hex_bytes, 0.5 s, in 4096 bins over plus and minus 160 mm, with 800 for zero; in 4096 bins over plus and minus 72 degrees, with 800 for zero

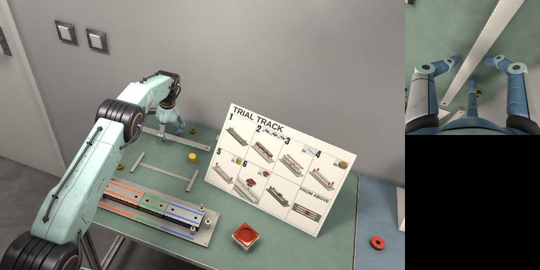R -79 987 968, 0 100 0, 34 0 94, 55, tips 0 -36 146, 30 18 146, -30 18 147. Base. Camera 1011, 4 71 70, 100 -6 0

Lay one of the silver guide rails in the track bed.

7ED80483C8017F28009C8800800800800800800800800800800800800
